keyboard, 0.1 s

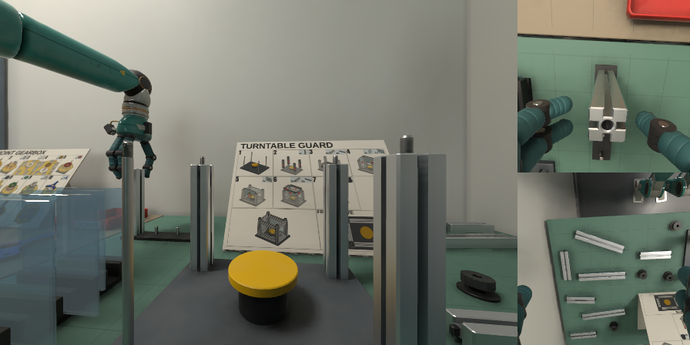R 451 -255 71, 0 100 0, -100 0 10, 126, tips 0 -75 146, 12 74 147, -12 74 147. L -329 1 462, 0 100 -1, 10 1 100, 56, tips 0 38 145, 12 -36 147, -12 -36 146. Base. Head 6 0. Camera 174, 0 0 100, 100 0 0

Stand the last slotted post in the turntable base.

L> f8 x1
